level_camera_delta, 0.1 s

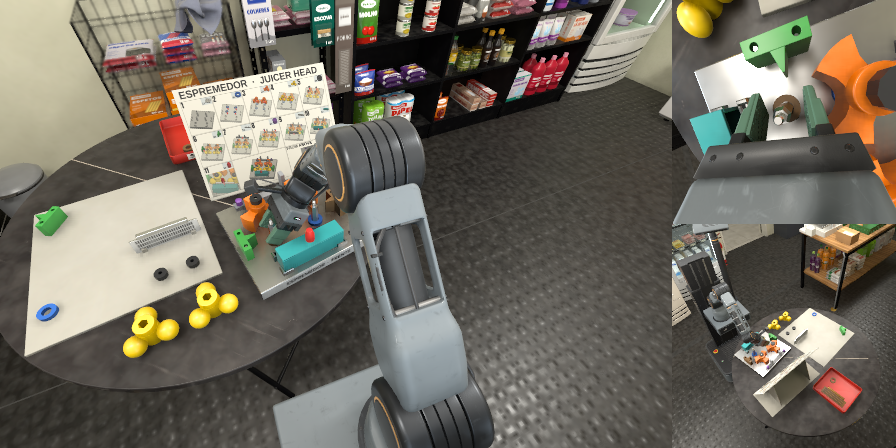R -154 596 502, -56 78 -26, -42 0 91, 45. Base. Head -20 49. Camera 665, 0 75 66, 100 0 0

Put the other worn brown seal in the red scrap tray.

R500503500
